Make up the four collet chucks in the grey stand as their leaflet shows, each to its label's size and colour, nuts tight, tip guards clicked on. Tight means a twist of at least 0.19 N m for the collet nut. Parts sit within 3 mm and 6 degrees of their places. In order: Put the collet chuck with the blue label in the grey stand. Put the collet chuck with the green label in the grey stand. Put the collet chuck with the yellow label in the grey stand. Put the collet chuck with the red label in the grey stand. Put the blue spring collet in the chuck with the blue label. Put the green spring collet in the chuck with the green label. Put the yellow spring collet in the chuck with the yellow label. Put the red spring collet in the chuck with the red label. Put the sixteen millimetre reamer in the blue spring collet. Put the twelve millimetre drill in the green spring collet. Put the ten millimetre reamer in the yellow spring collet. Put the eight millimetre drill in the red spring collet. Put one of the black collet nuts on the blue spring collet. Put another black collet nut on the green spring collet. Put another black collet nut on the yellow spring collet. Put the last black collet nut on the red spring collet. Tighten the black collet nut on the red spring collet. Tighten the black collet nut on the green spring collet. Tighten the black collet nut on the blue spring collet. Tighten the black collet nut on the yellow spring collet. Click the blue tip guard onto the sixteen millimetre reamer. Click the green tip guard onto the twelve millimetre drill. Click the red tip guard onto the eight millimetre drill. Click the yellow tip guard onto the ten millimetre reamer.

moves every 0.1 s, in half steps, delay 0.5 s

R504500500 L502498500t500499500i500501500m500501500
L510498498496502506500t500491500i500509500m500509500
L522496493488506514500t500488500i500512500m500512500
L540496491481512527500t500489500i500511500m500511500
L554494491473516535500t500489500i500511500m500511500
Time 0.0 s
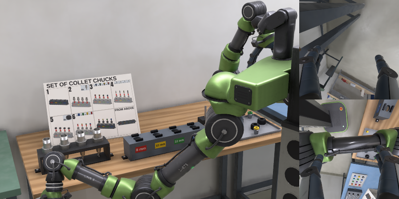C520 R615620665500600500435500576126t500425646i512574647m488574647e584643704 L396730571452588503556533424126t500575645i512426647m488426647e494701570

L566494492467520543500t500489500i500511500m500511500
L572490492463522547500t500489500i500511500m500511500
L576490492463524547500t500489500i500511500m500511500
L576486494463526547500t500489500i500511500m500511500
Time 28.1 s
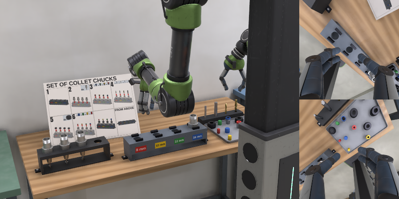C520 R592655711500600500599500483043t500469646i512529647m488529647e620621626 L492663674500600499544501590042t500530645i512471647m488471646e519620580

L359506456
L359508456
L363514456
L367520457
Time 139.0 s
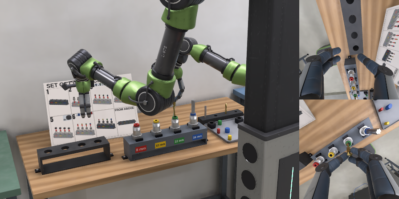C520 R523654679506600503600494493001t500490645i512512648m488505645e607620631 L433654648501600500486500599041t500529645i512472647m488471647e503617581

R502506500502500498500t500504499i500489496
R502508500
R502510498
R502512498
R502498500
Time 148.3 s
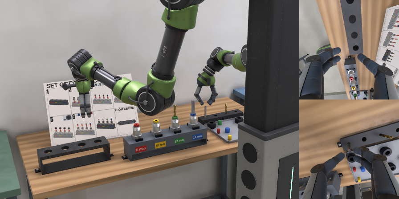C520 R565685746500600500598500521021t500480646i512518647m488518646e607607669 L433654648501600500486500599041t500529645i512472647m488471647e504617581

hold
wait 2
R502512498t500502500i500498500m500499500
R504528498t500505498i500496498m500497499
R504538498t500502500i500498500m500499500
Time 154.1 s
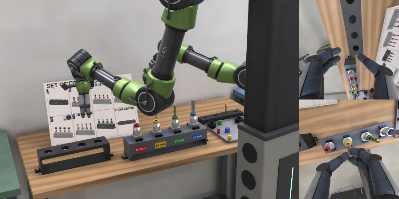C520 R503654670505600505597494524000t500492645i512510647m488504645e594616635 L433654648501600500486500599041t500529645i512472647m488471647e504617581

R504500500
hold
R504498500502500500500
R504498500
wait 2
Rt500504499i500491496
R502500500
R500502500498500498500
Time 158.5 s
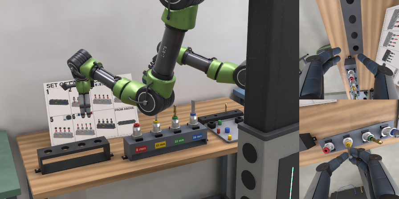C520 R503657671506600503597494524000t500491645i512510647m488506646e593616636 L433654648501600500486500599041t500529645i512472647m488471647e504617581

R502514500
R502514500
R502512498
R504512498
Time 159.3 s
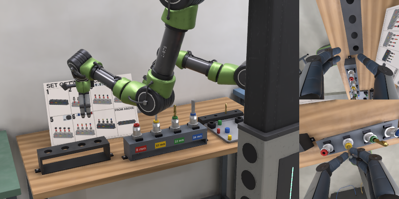C520 R503662671506600503597494524000t500491645i512510647m488506646e594616636 L433654648501600500486500599041t500529645i512472647m488471647e504617581

hold
hold
Rt500502499i500496499
Rt500501500i500499500
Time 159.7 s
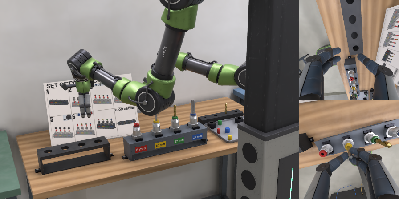C520 R503664671506600503597494525000t500491645i512510647m488506646e594617635 L433654648501600500486500599041t500529645i512472647m488471647e504617581

Rt500499500i500501500m500501500
Rt500498500i500502500m500503500
Rt500496500i500503500m500504500
Rt500495500i500504500m500505500
Rt500493500i500505500m500508501
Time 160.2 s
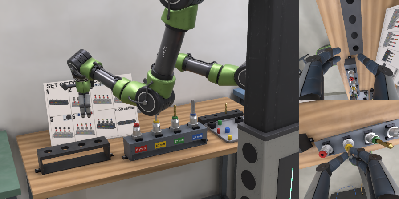C520 R503665671506600503597494524000t500491645i512510647m488506646e594617635 L433654648501600500486500599041t500529645i512472647m488471647e504617581

Rt500495500
Rm500505501
Ri500501499
hold
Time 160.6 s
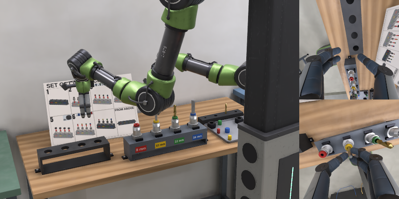C520 R503665671506600503597494524004t500489646i512512647m488508646e594617635 L433654648501600500486500599041t500529645i512472647m488471647e504617581

R504496500m500501500
R504490500
R504470500500502502500
R506450502500504502500
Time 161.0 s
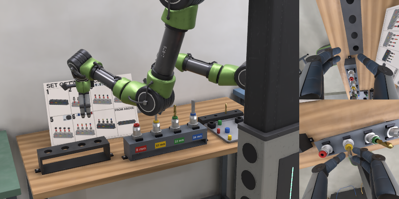C520 R503665671506600503597494524017t500482646i512517647m488516647e594617635 L433654648501600500486500599041t500529645i512472647m488471647e504617581

R522440517500508502500
R543446537500510502500
R570460562498512502500
R590476584498512502500
R605488595498512502500
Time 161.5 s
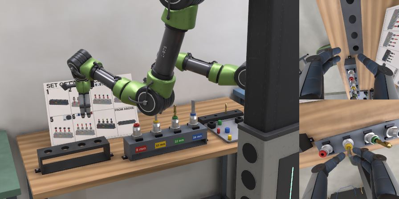C520 R503664671505600503597494524018t500482646i512517646m488517647e594617635 L433654648501600500486500599041t500529645i512472647m488471647e503617581

R611498601500512500500
R611504601500512500500
R611508603500512500500
R611514601500512502500
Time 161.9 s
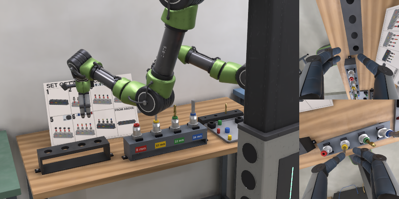C520 R508655676504600503598495520018t500482646i512517646m488517647e596617636 L433654648501600500486500599041t500529645i512472647m488471647e503617581

R611516601500512502500
R611520601500512502500
R611520601500512500500
R611524601500514500500
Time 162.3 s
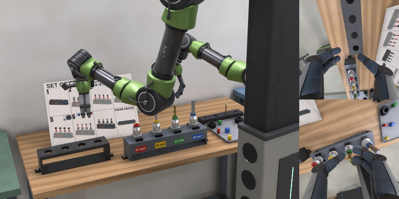C520 R524654692503600502599497513018t500482646i512517646m488517647e603618638 L433654648501600500486500599041t500529645i512472647m488471647e503617581

R609526601500516500500
R609530599500516502500
R607532599502516502500
R607536599502518502500
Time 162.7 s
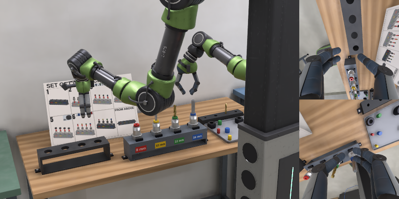C520 R542657708502600501600498506018t500482646i512517646m488517647e608619641 L433654648501600500486500599041t500529645i512472647m488471647e504617581

R607540597502518500500
R605546595500518500500
R602552593500518500500
R596566590502518500500
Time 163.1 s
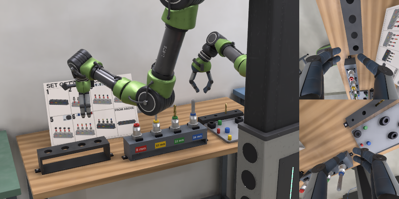C520 R559661725501600500600499498018t500482646i512517646m488517647e610618647 L433654648501600500486500599041t500529645i512472647m488471647e504617581

R586576580502518500500
R563582556502514500500
R539578533502510500500
R518556514
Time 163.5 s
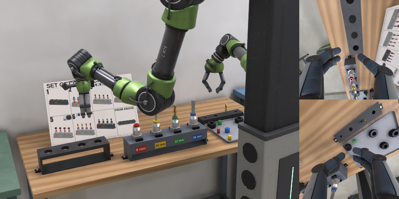C520 R576668742500600500599500488018t500482646i512517646m488517647e613615655 L433654648501600500486500599041t500529645i512472647m488471647e504617581

hold
hold
hold
hold
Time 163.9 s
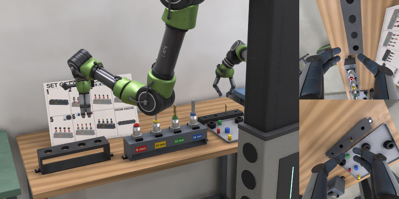C520 R590679755499600499598500478018t500482646i512517646m488517647e616610667 L433654648500600500486500599041t500529645i512472647m488471647e504617581

hold
hold
hold
R498498496
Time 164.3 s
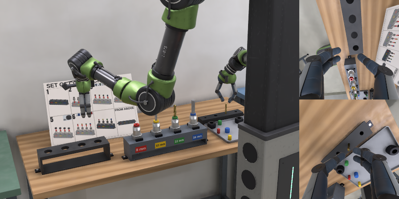C520 R592686758499600500597501476018t500482646i512517646m488517647e617608670 L433654648500600500486501599041t500529645i512472647m488471647e504617581

hold
hold
R500498498
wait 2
R500514500t500502499i500499500m500498499
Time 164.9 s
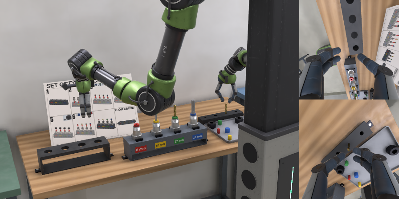C520 R592687757500600500597501476018t500482646i512517646m488517647e617608670 L433654648500600500486501599041t500529645i512472647m488471647e504617581

R500530500500500498500t500506498i500497499m500496499
R500540498t500502500i500499500m500499500
R502538498t500503499i500498499m500497499
R502526498t500499501i500499501m500500501
Rt500502500i500499500m500498500
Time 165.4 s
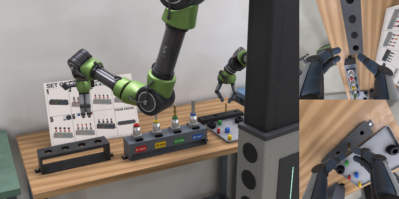C520 R592687757500600500597501476018t500482646i512517646m488517647e617609669 L433654648500600500486501599041t500529645i512472647m488471647e504617581

Rt500504498i500497499m500497499
R500500498t500499500i500500501m500501500
Ri500500501
Rm500502501
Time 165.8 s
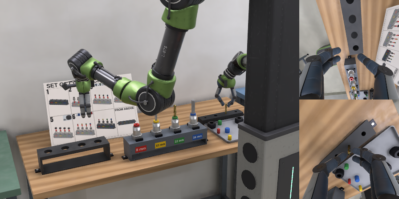C520 R592693757500600500597500476012t500486645i512515646m488514646e616607672 L433654648500600500486501599041t500529645i512472647m488471647e504617581

hold
Rt500503501i500494500m500496501
Rm500495500
Rt500504501i500494500m500494500
Rt500505500i500494500m500494500
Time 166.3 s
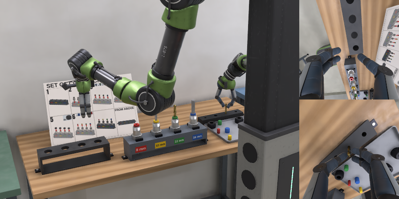C520 R592694757500600500597500476011t500486645i512514647m488514646e616606673 L433654648500600500486500599041t500529645i512472647m488471647e504617581

Rt500506500i500495500m500494500
Rt500502499i500498499m500499499
Rt500504497i500495497m500498498
Rt500505497i500494497m500498498
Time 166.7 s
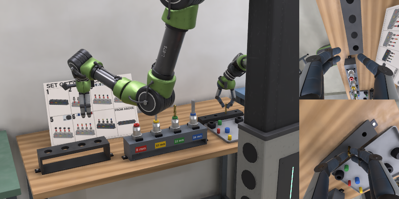C520 R592694758500600500597500476006t500487646i512510647m488511647e616606673 L433654648500600500486501599041t500529645i512472647m488471647e504617581

Rt500506497i500493497m500497498
Rt500505498m500497499
hold
Rt500502500i500495498m500501501
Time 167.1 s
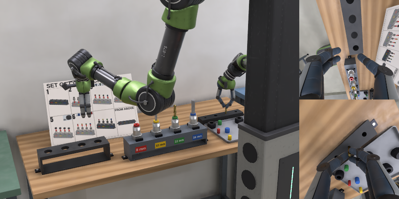C520 R592694757500600500597500476000t500490646i512508648m488506646e616606673 L433654648500600500486501599041t500529645i512472647m488471647e504617581

hold
hold
R500482498
R500466498500496500500
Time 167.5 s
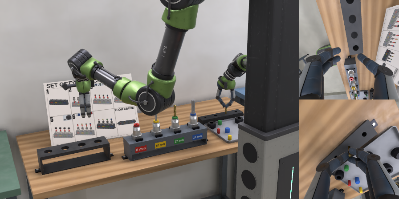C520 R592694757500600500597500476000t500492645i512507647m488503645e616606673 L433654648500600500486501599041t500529645i512472647m488471647e504617581

R500450496500492498500
R498440494500486498500
R484426482500486498500
R465414467500486498500
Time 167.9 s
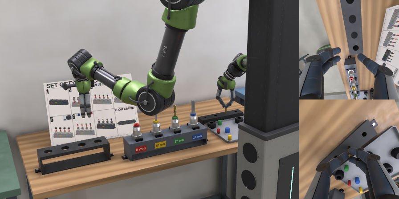C520 R592694757500600500597500476000t500491646i512507647m488504645e616606673 L433654648500600500486501599041t500529645i512472647m488471647e504617581

R441412446500486498500
R422416430502486498500
R408428416500488498500t500504498i500494498m500499500
R400438411500488498500t500505498
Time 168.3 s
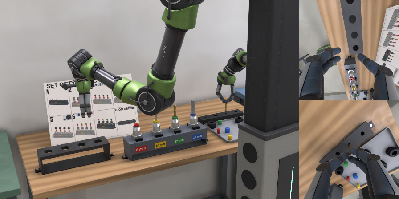C520 R591686757501600500598499481000t500491646i512507647m488504645e616608671 L433654648500600500486501599041t500529645i512472647m488471647e504617581

R396448409500488498500i500493497m500498499
R394454407500488500500t500505498
R393458405500486500500
R393460405500484500500i500492497
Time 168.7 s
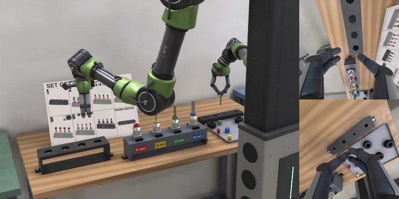C520 R582673749502600501599498489000t500491646i512507647m488504645e614612663 L433654648500600499486501599041t500529645i512472647m488471647e504617581

R393464405500484500500
R393468405500486498500
R391470405500486498500
R391470403500488500500t500505498i500494498
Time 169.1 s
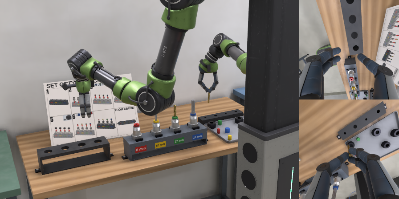C520 R565664734503600502600497495000t500492645i512507647m488503645e611616653 L433654648501600500486501599041t500529645i512472647m488471647e504617581

R391474403500488500500t500503499i500496499m500501501
R391476403500488500500i500496498
R391478403500488500500
R391478403500488500500
